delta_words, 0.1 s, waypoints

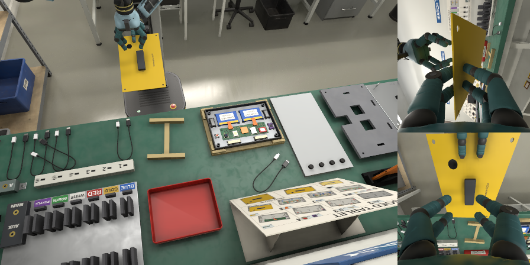R -225 620 761, -1 100 1, 98 0 18, 42, tips 19 -29 131, 19 29 131, -19 29 131, -19 -30 131. L -227 692 863, 18 -16 -97, 3 99 -16, 0, tips 18 5 129, 19 -6 132, -19 -7 131, -19 4 128. Base. Camera 1631, 4 86 51, 100 -5 0

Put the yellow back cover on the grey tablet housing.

R right 17 down 8 away 2 tipaway 0 close 1t500501500i500499500m500500500r500500500 L right 0 tipaway 0t501476485i501542463m501542462r501463466 B500500500
